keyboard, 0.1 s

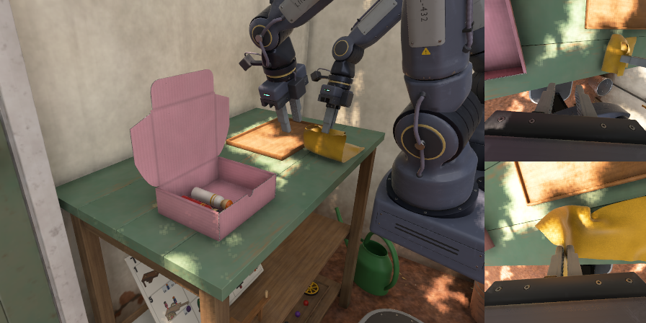R 249 337 973, -21 96 -21, 67 29 69, 6. L 114 250 777, 26 93 27, 64 -37 67, 33. Base. Camera 427, 0 41 91, 100 0 0

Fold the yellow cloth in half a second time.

R> d6 w6 k1 q1 j1
